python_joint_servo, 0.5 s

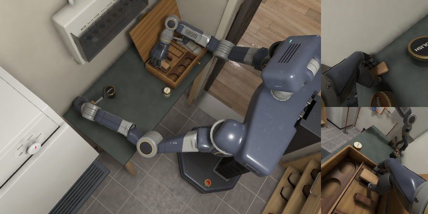R joints 9 56 -30 51 62 -94 -71, 566 -60 927, -4 0 -100, -4 100 0, 29, tips 15 23 125, 21 67 126, 4 67 125, -12 66 122, -28 63 109. L joints 31 67 -54 25 64 -46 -22, 720 373 876, 3 -5 -100, -100 7 -3, 39, tips 15 -21 125, 21 -75 125, 4 -75 125, -13 -75 122, -27 -78 110. Torso joints 612. Base. Camera 156 540 2120, 20 -31 -93, -79 -61 3
right.servo_j([0.153, 0.981, -0.530, 0.897, 1.082, -1.642, -1.236])
right.gripper.move(0.029)
right.move_thumb(0.015, 0.023, 0.125)
right.move_index(0.021, 0.067, 0.126)
right.move_middle(0.004, 0.067, 0.125)
right.move_ring(-0.012, 0.066, 0.122)
right.move_little(-0.028, 0.063, 0.109)
left.servo_j([0.542, 1.165, -0.935, 0.436, 1.124, -0.809, -0.378])
left.gripper.move(0.039)
left.move_thumb(0.015, -0.021, 0.125)
left.move_index(0.021, -0.075, 0.125)
left.move_middle(0.004, -0.075, 0.125)
left.move_ring(-0.013, -0.075, 0.122)
left.move_little(-0.027, -0.078, 0.110)
torso.move(0.612)
base.move(0.000, 0.000, 0.000)

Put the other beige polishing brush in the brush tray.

right.servo_j([0.154, 0.979, -0.530, 0.897, 1.081, -1.640, -1.236])
right.gripper.move(0.040)
right.move_thumb(0.015, 0.018, 0.125)
right.move_index(0.021, 0.074, 0.126)
right.move_middle(0.004, 0.073, 0.125)
right.move_ring(-0.012, 0.075, 0.122)
right.move_little(-0.028, 0.076, 0.109)
left.servo_j([0.541, 1.166, -0.934, 0.433, 1.125, -0.808, -0.379])
left.gripper.move(0.016)
left.move_thumb(0.015, -0.026, 0.125)
left.move_index(0.020, -0.071, 0.125)
left.move_middle(0.004, -0.070, 0.125)
left.move_ring(-0.013, -0.069, 0.122)
left.move_little(-0.027, -0.070, 0.109)
